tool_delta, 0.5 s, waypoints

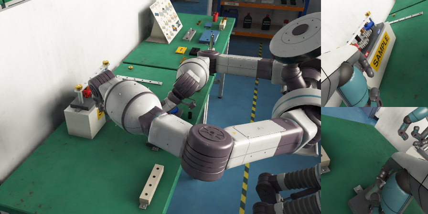R -18 821 1045, -7 100 -3, -97 -7 -22, 5, tips 24 38 133, 27 71 135, 9 56 79. L -225 723 1045, -3 100 6, 40 7 -91, 16, tips 24 -33 133, 26 -84 135, 9 -54 93. Base. Camera 877, 0 55 84, 100 0 0

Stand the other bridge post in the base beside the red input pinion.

R500500505500500500495t501506498i501495498m500500500 L500500500t500500500i500500500m500501499 B500500500
